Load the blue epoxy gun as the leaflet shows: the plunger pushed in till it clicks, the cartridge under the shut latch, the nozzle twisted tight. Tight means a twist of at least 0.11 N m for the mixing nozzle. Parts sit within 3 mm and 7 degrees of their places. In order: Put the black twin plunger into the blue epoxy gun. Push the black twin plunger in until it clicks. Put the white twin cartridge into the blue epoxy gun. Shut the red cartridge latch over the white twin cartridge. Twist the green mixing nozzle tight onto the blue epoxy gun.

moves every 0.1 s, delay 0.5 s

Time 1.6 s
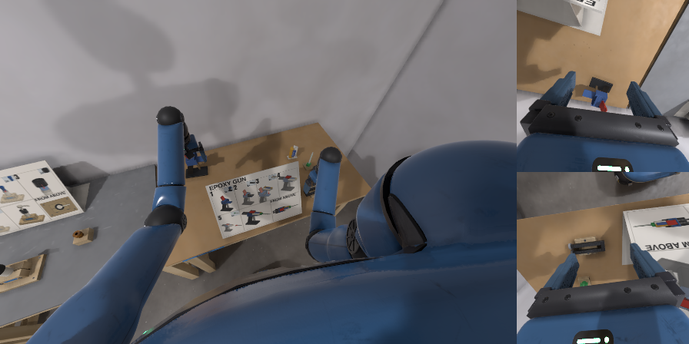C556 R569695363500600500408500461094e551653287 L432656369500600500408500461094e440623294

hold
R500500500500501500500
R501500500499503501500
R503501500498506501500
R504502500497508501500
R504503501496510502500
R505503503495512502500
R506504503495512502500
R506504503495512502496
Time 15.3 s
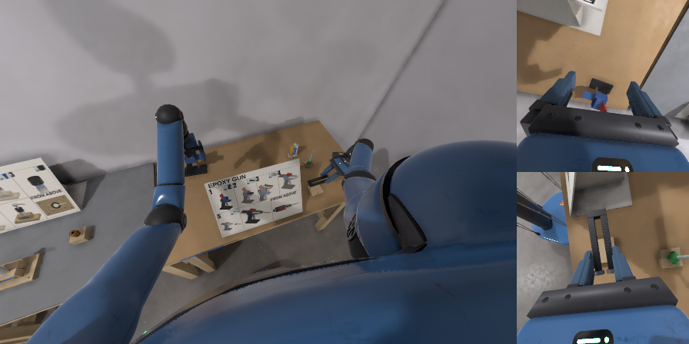C556 R585701379446582481467500594034e579625325 L432654369500600500408500461094e440622294

hold
hold
R498495502500502500500 L498499499
R496491506500505500500 L496499498500499500500
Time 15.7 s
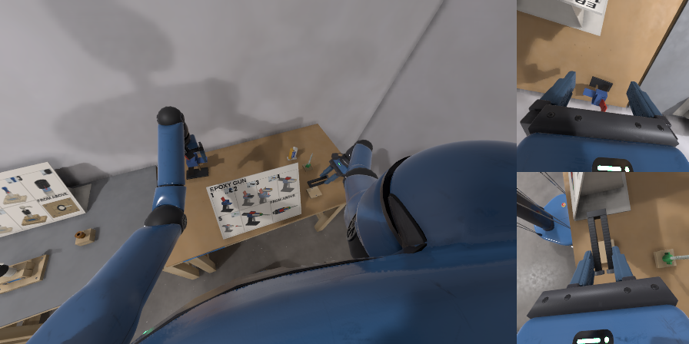C556 R585703379446582481467500594034e580624327 L432657369500600500408500461094e440623294

R493487511500508500500 L493500497
R491483516500510500500 L491501497500498500500
R489480520500512500500 L489502497500498500500
R488478522500513501500 L488502497500498500500
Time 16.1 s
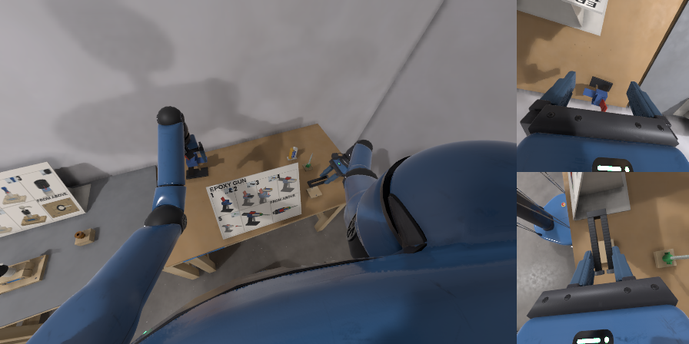C556 R585703379446582481467500594034e580624326 L432656369500600500408500461094e440623294

R487480522500514501500 L489501497500498500500
R486482523500514500500 L489501496500497500500
R482485525501514500500 L488501496500497500500
R479487527501514500500 L488501497500498500500
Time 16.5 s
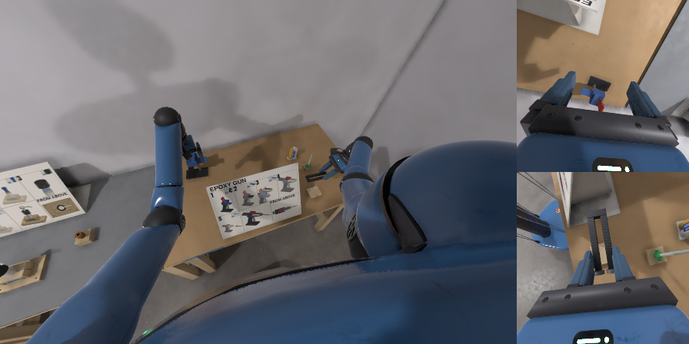C556 R582698384444582487478500597034e578627324 L429656368500600500409500459094e438623293

R474488527500513500500 L488502496500498500500
R471488526500512500500 L488503495500498500500
R467488524501513500500 L488502496500498500500
R464489522501513501500 L488501496500497500500
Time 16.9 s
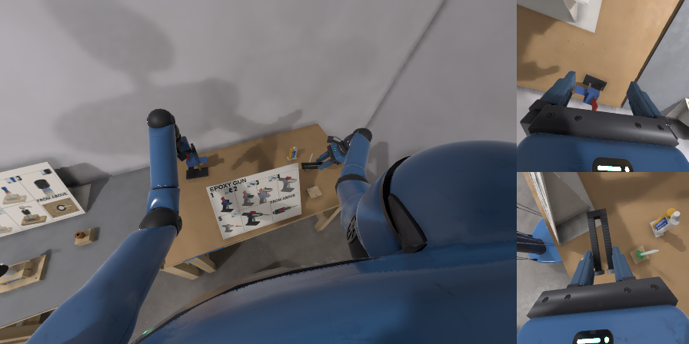C556 R576689394443582499499500600034e575629324 L424657367500600500410500456094e436624292

R463491518500513501500 L488501495500497500500
R463492515500512500500 L489502495500498500500
R465495510500510500500 L489502495500498500500
R468497506501509500500 L488502495500498500500
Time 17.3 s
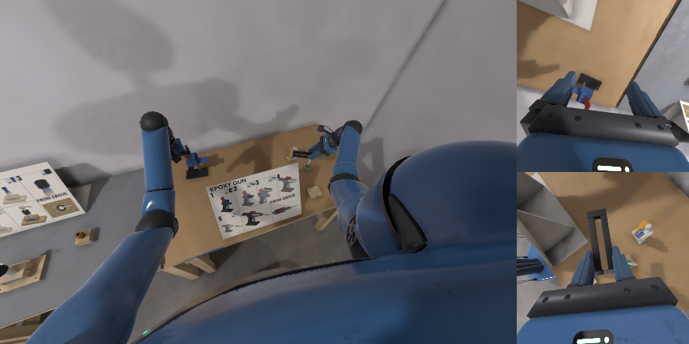C556 R565683406444582511519500598034e569629326 L419658365500600500412500453094e434625291

R468498504501507500500 L488502496500498500500
R467498502500506500500 L489501496500497501500
R466499501500506501500 L489501496500497501500
R466499500500505501500 L489501496500498500500
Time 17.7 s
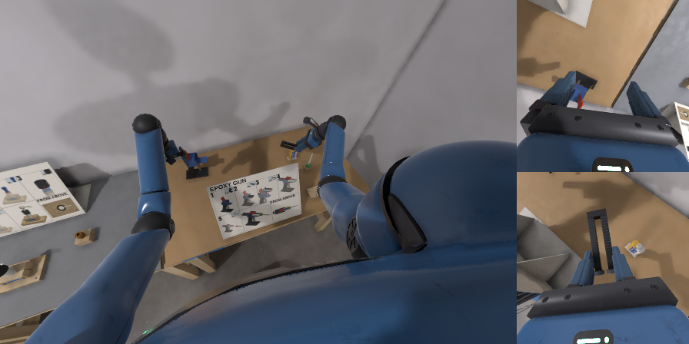C556 R548679415447582522538500593034e560633324 L414659363500600500414500449094e431625290

R465499499500505500500 L488501496500498500500
R463499498500506500500 L488501496500498500500
R462499496500506500500 L488501496500498500500
R461500494501505500500 L488501496500497500500
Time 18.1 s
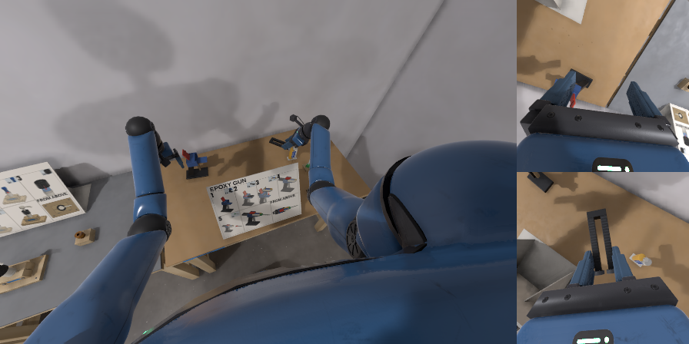C556 R534679417450582528549500587034e553636321 L408660362500600500416500446094e429626288

R460500492501505500500 L488502496500497500500
R460499490500505500500 L488502496500498500500
R464499490500505501500 L490501497500498500500
R470499491500505501500 L493501498
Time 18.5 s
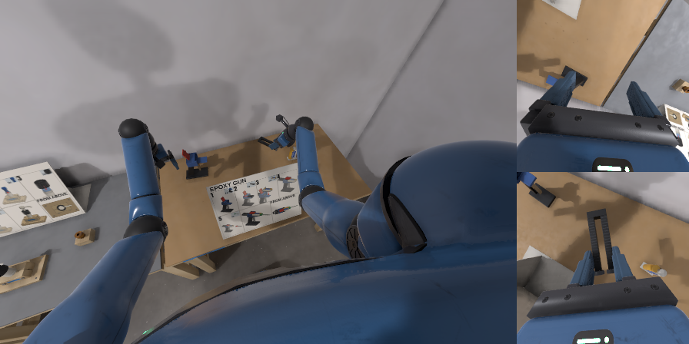C556 R518678417453582532556500583034e546639318 L403661360500600500418500443094e426626287

R477499492500503500500 L495501498500499500500
R484500493500502500500 L496501498500499500500
R492499496 L497500499
R498499499
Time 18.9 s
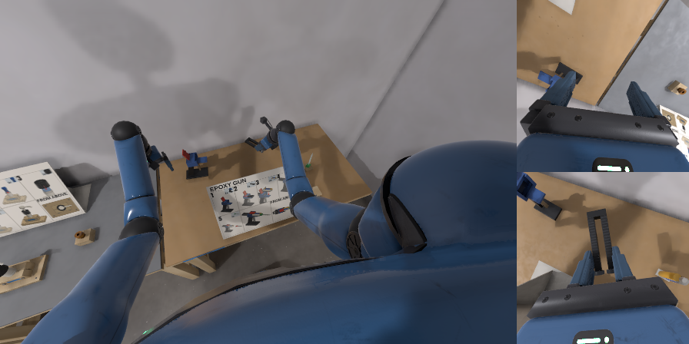C556 R498678413456582537564499577034e537642313 L397662358500600500420500440094e424626287

hold
hold
hold
B500497503
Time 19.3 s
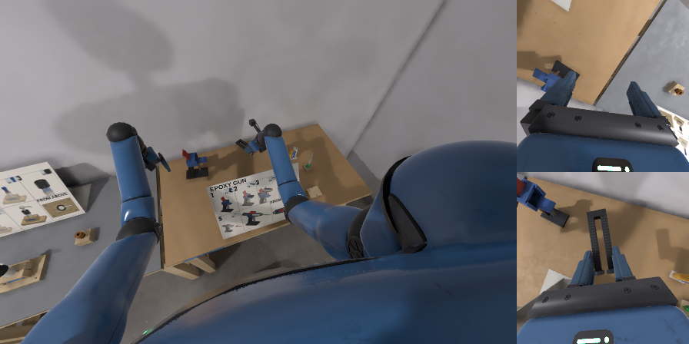C556 R489678410458582539567500574034e534643311 L395663358500600500421500439094e423626286

B499492509
B498486515
B497480521
B496475526
B496470532
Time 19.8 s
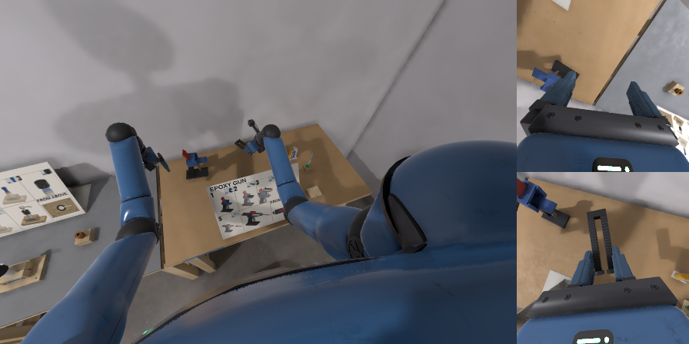C556 R488678410458582539567500574034e534643311 L394662357500600500421500439094e422626286

B496465537
B495461542
B494457547
L501500500 B495453551
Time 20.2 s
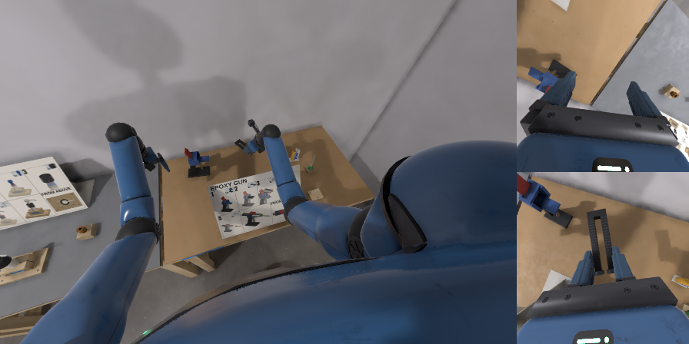C556 R489678410458582539567500574034e535643311 L395663358500600500421500439094e424626286

B495450553
B494448556
B494445559
B494443560
